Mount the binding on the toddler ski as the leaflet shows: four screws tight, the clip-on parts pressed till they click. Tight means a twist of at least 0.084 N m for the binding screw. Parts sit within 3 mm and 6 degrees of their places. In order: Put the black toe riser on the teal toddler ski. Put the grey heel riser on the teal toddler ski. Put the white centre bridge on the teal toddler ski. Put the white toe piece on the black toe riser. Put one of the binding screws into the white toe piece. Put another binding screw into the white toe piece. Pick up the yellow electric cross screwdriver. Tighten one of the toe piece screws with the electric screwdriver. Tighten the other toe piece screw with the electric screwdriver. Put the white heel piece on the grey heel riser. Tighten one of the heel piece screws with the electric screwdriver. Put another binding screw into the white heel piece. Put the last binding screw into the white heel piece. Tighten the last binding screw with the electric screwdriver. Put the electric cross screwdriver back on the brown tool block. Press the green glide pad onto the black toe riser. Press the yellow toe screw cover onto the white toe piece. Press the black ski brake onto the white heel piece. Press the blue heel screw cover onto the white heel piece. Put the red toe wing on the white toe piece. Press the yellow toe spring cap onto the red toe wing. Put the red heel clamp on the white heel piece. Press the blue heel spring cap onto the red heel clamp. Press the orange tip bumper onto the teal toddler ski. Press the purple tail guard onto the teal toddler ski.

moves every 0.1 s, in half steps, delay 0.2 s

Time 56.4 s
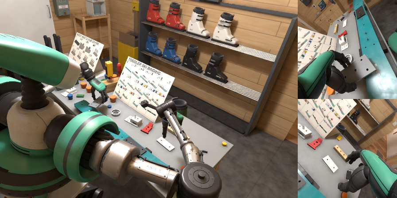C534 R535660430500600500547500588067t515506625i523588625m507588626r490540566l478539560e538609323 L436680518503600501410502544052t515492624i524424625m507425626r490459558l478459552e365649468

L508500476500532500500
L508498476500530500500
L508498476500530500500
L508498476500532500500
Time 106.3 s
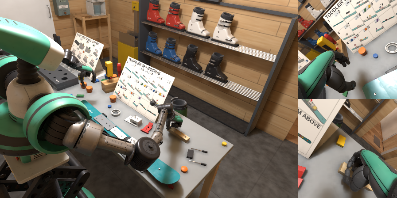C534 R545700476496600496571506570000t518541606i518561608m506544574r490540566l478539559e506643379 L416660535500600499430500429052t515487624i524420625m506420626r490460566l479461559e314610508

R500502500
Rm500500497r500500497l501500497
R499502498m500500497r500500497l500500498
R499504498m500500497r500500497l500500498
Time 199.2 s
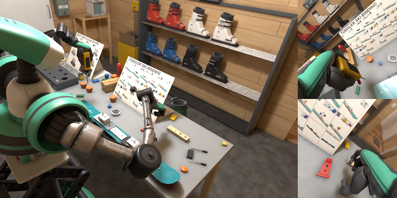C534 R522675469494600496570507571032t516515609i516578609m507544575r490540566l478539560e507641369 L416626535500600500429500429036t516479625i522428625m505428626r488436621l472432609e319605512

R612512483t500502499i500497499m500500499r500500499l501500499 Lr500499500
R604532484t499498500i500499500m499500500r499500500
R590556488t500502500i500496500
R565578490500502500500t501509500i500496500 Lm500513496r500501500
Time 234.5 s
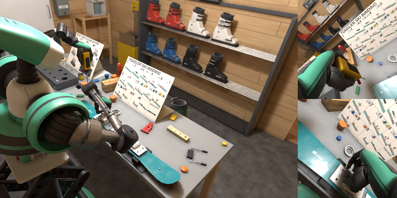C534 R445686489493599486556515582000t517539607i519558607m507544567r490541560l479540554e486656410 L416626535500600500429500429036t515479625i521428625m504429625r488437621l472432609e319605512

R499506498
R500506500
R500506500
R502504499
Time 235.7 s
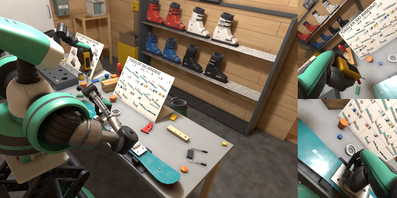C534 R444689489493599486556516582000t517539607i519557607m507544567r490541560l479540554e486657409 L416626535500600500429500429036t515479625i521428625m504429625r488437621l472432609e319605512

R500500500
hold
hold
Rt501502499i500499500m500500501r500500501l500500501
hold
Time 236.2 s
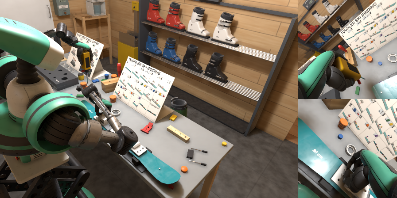C534 R444690489493599486556515582000t517539606i519557607m507544567r490541560l479540554e485657409 L416626535500600500429500429036t515479625i521428625m504429625r488437621l472432609e319605512

hold
R500498500
R500494500t500501500
R500486500t500499500i500501500
R499478498
R501476497t500494500i499505500m500500502r500500501l500500501
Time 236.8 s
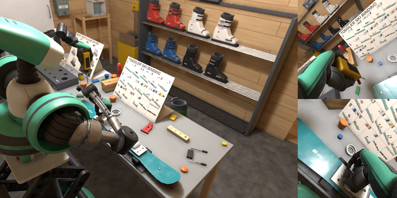C534 R444689489493599486556515582000t517539607i519557607m507543568r490541561l479540555e485657409 L416626535500600500429500429036t515479625i521428625m504429625r488437621l472432609e319605512

R500480500t500493501m500500504r500499503l500500502 Lt502464488m501512497r500501499
R500488500t500495500i499503501m500500504
Rr500499503l500500502
Rm499500502l500500502 Lm501512496r500503499
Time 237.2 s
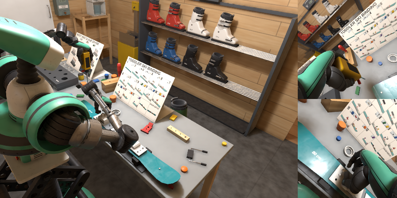C534 R445685489493599486556515582005t517533607i518562607m507543571r490540563l478540556e486656411 L416626535500600500429500429036t515479625i521428625m504428626r488438621l472432609e319605512

Rt500499500r500500502
R499496498
R501480497m500500501l501499501e511482510 Lt504464488r500501500
R508464497e524466511 Lr500499500
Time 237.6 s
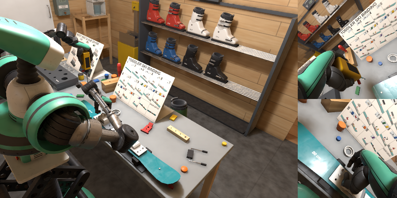C534 R445685489493599486556515582006t517532606i518562608m506543573r490540565l478540559e486656411 L416626535500600500429500429036t514479625i521428625m505428626r488439620l472432609e319605512

R537456491500502500500e535466495
R566458482500504500500e540476470
R590474474502504499500e545484448 Lt505464488r500501500
R602490471502504499500i500501500
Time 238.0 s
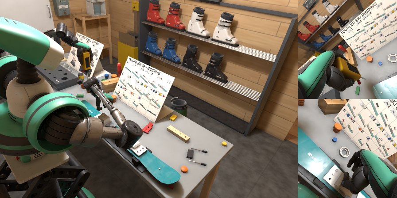C534 R449678488493599486557515581007t517531606i518562608m506543574r491540566l479539559e490651411 L416626535500600500429500429036t514479625i521428625m505428626r488438620l472432609e319605512

R606498469502506499500
R604498470502506499500 Lr500499500
R605498471503504498500
R605500471503504498500
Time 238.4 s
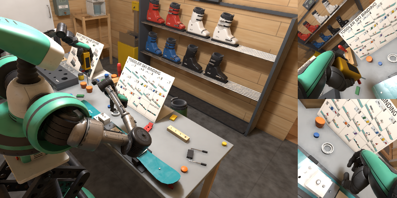C534 R470675482493599488560514579007t517531606i518563608m506543574r491540566l479539559e499648398 L416626535500600500429500429036t515479625i521428625m505428626r487439620l472432609e319606512

R605500471502506499500e525478435 Lr501501500
R605498471502506499500
R607496470503506498500
R607500470503506498500 Lr500499500
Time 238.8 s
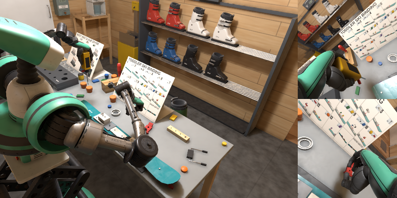C534 R493675476493599489562512577007t517531606i518563608m506543574r491540566l479539559e505645384 L416626535500600500429500429036t515479625i521428625m505428626r488439620l472432609e319606512

R605500471
R605498471501504497500
R604498470502506496500
R604498470503506498500t500499500 Lr500501500
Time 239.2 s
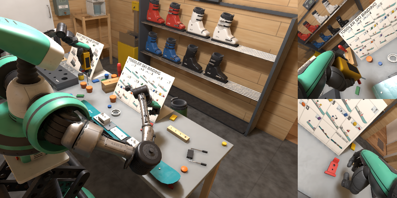C534 R515675470494599491565511575007t517531606i518563608m506543574r491540566l479539559e507641373 L416626535500600500429500429036t515479625i521428625m505428626r488438620l472432609e319606512

R605500471503506498500e506480475
R605500471503506498500
R607502470503506498500 Lm499513496r500499500
R602510471503506498500
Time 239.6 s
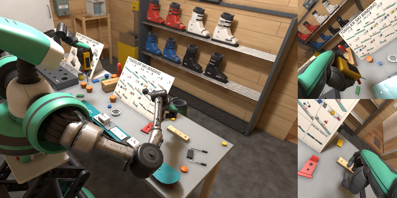C534 R537675464495600493568509573008t517530606i518563608m506543574r491540566l479539559e508637367 L416626535500600500429500429036t515479625i521428625m505428626r488439620l472432609e319606512

R594532473
R580556477501504497500
R557576485
R532582491502502499500
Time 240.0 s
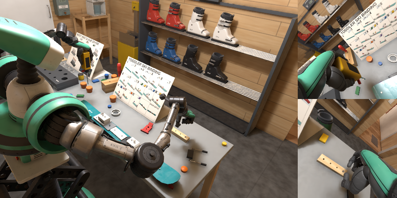C534 R557680459495600495570508571008t517530606i518563608m506543574r491540566l479539559e509636366 L416626535500600500429500429036t515479625i521428625m504428626r488439620l472432609e319606512

R512570497
R502548499
R497524499
hold
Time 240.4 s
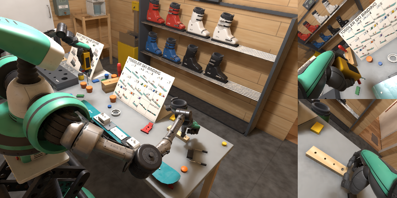C534 R564695457495600495571507570008t517530606i518563608m506543574r491540566l479539559e507640368 L416626535500600500429500429036t515479625i521428625m504428626r488439620l472432609e319606512

R498500501
R500500500
R500500500
R498502504501500497500
R498506508
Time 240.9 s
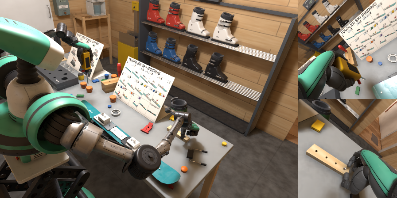C534 R564697457495600495571507570008t517530606i518563608m506543574r491540566l479539559e507642368 L416626535500600500429500429036t515479625i521428625m504428626r488439620l472432609e319606512

R497510507502500499500
R499508503
R500508500
R500506500
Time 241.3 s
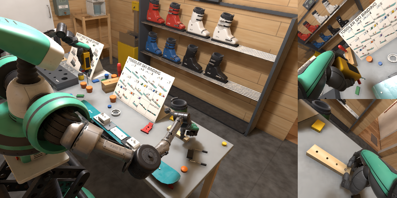C534 R564698458496600496571506570008t517530606i518563608m506543574r491540566l479539559e507642369 L416626535500600500429500429036t515479625i521428625m504428626r488439620l472432609e319606512

R500506500
R499504498
hold
hold
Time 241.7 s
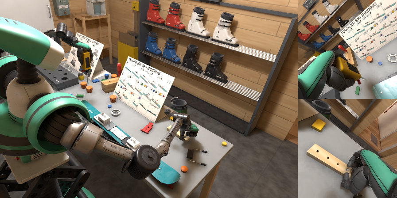C534 R564700459496600496571505570008t517530606i518563608m506543574r491540566l479539559e506643370 L416626535500600500429500429036t515479625i521428625m504428626r488439620l472432609e319606512

R502500499
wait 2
Lt505464487m501513495r500499501
hold
R499500498
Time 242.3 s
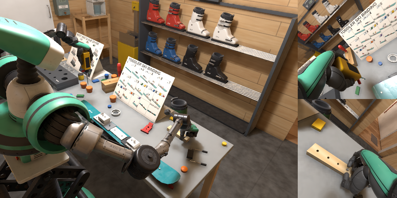C534 R564700458496600496571505570008t517530606i518563608m506543574r491540566l479539559e506643369 L416626535500600500429500429036t515479625i521428625m504428626r488439620l472432609e319606512

R499502498 Lr500497501
Rt500503500i500497500
Rt500505500i500495500
Lr500499500
Ri500495500
